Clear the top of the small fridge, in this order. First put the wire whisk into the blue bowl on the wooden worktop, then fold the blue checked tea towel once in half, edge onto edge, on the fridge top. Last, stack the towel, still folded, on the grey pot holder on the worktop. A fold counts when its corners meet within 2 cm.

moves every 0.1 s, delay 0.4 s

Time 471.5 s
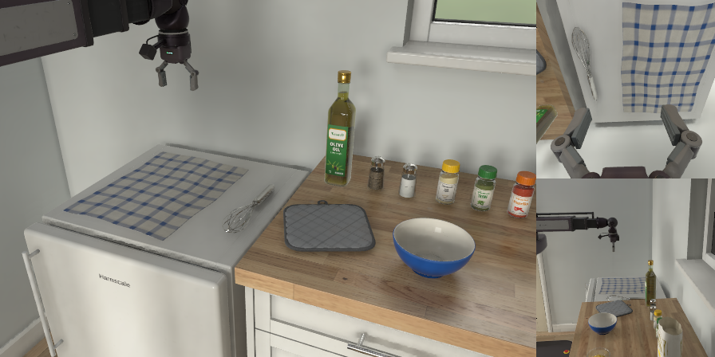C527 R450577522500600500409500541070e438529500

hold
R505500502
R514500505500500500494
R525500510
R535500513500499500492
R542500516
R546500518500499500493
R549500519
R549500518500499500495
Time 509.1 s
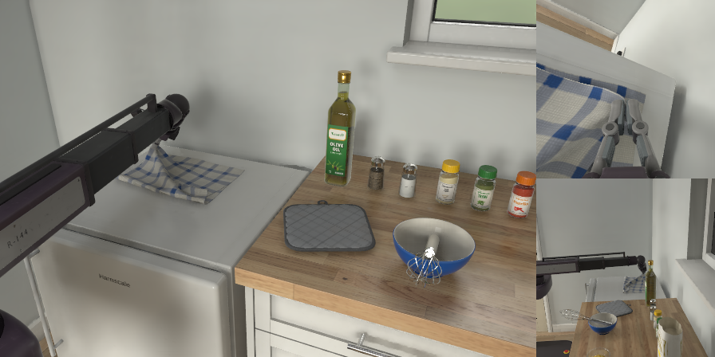C527 R411651608458583537504461592002e424610566

hold
hold
hold
R500504503495499498500
R499507505489499495500
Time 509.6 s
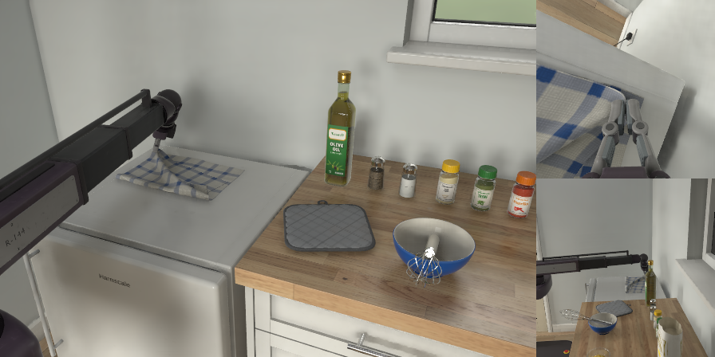C527 R410653610464588532500466594002e421610571

R498508507487499495500
R498507506488498495500
R499505504490498496500
R499503503493499497500
hold
R500500500499500500518
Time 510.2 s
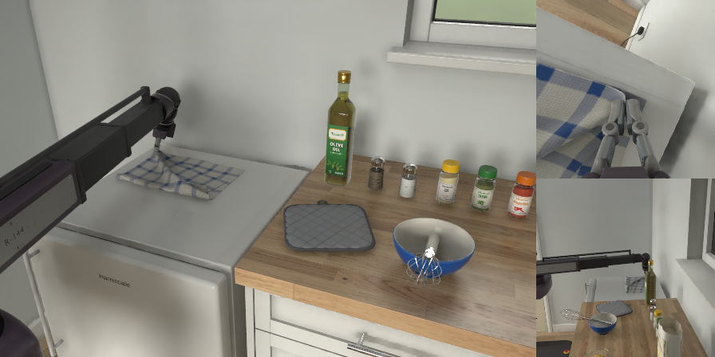C527 R410656612469593518497480598002e418609581

hold
hold
hold
hold
hold
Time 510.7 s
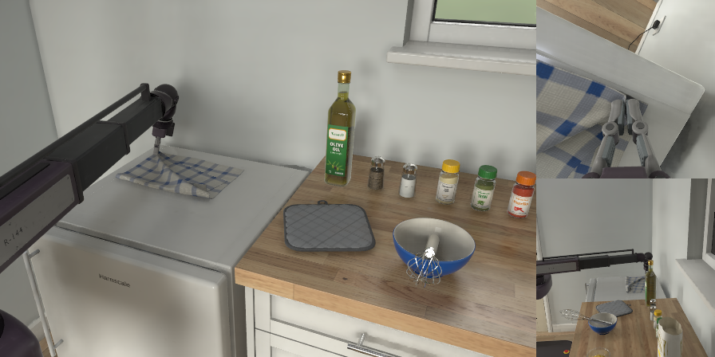C527 R409657613472595509495489599009e417610585

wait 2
R500500501499500500500
R499500505497499501500
R499499509494499503500
R500499512492499503500
R500500513493499501500
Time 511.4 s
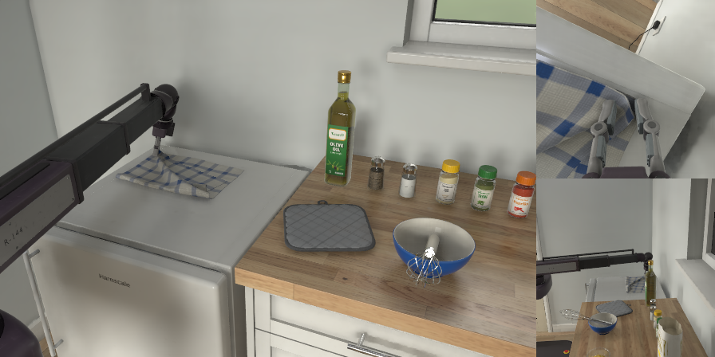C527 R409657613472596508495490599020e417610585

R498502513496499495500
R497504511499500490500
R497504507500500490500
R499502503501500492500
hold
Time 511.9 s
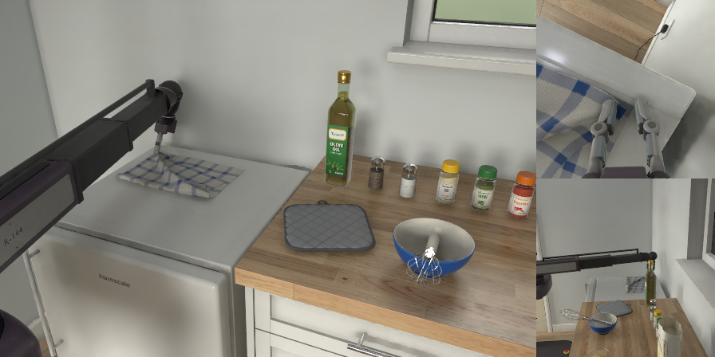C527 R409657619472596498493500600020e417610596

hold
R501499500504500505500
R501497500507500510500
R502493499510501515500
R502490498513502516504
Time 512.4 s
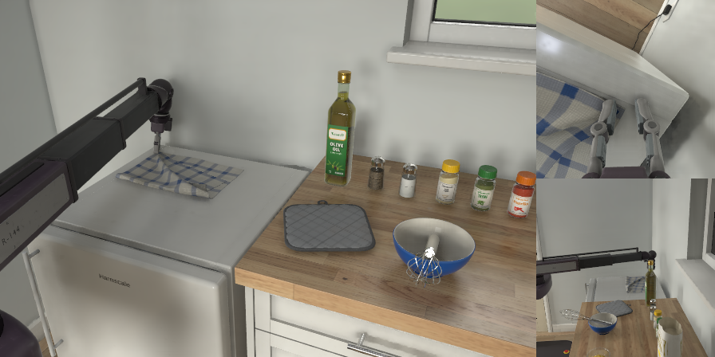C527 R408658621483598499493500600020e412610598

R502488492516502512500
R502489488518503507506
R500490488517503504500
R500492491513502502500
R501495496507501501500
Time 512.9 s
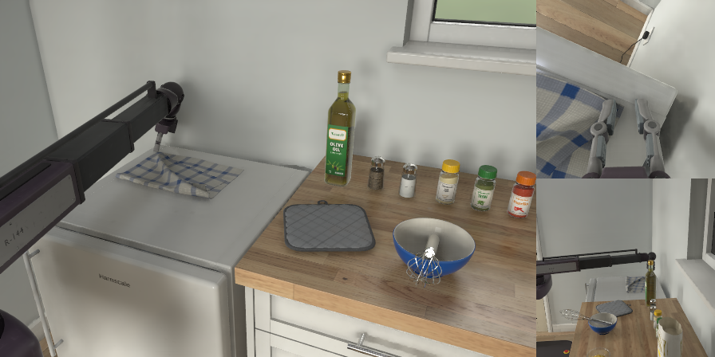C527 R409654620461590518497479598024e422610587

hold
hold
R500500500
R501500499500500499500
R504501495503496495500
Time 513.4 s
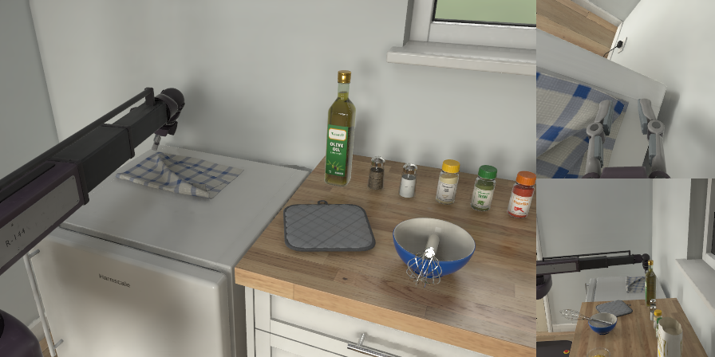C527 R409651616459583536502461592026e423610575

R508502491507492490503
R514502485511487484500
R518501481514483478500
R521500477515481474495
R523499476515479471500
R524499476512478469500
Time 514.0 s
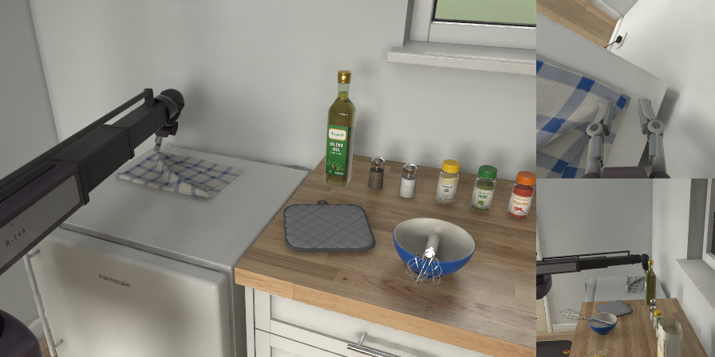C527 R413652612466585540485453587029e423610569

R524498477509478468500
R523500478502478467500
R523503479495478466500
R524504481490479467500
R524503482486480469500
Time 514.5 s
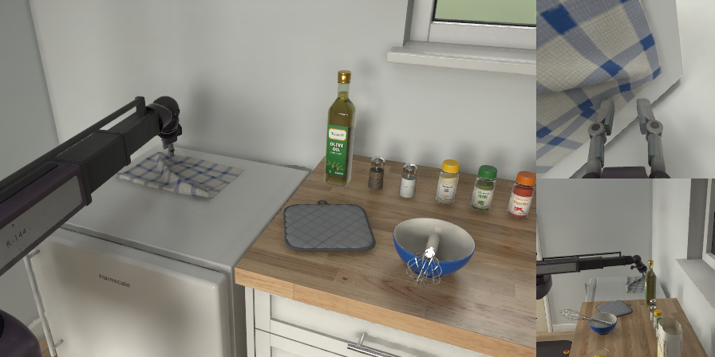C527 R424651601491585552435455561024e421610550

R524502482482480470500
R523500482480479471500
R524498482478479474500
R525498481475478478500
R525501480471477484500
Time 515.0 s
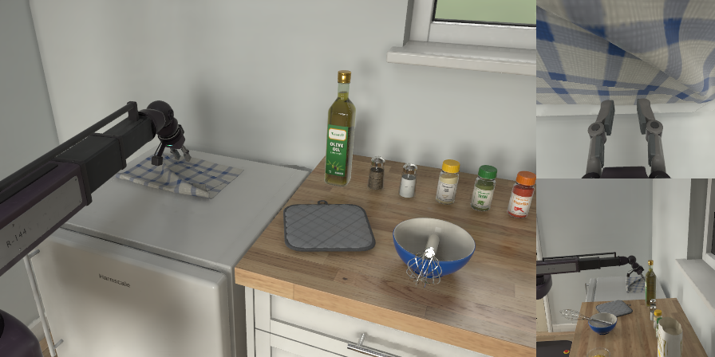C527 R437652591523587543405512528024e418610545

R526503480469477490500
R527504480468476495500
R526503480468476498500
R522501482471479501500
R519500485476483502500
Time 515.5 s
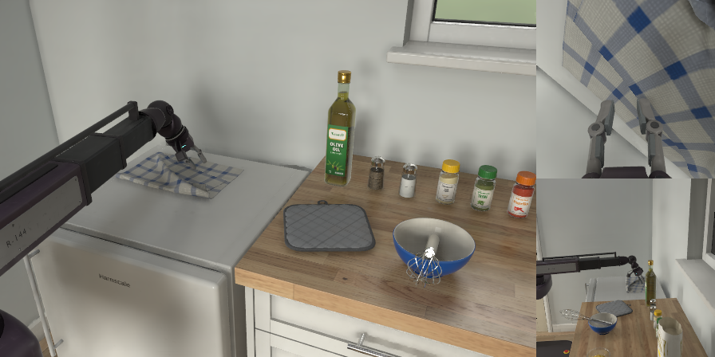C527 R450652581546587518417549472024e422610547

R515499489482487502500
R510498492487491501500
R505499496493495501500
R502499499
hold
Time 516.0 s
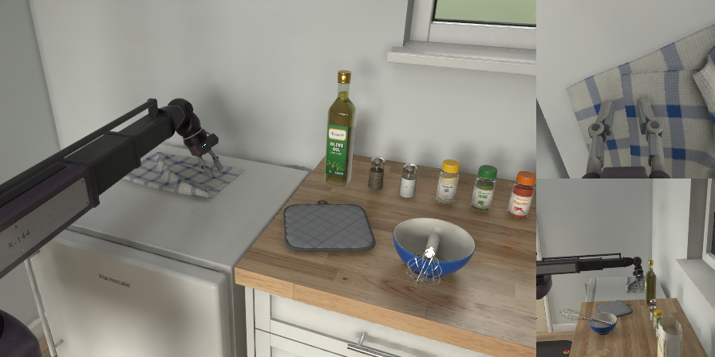C527 R462653571545589490439523424024e433610552

hold
hold
R500499500
R500498500
R500498500
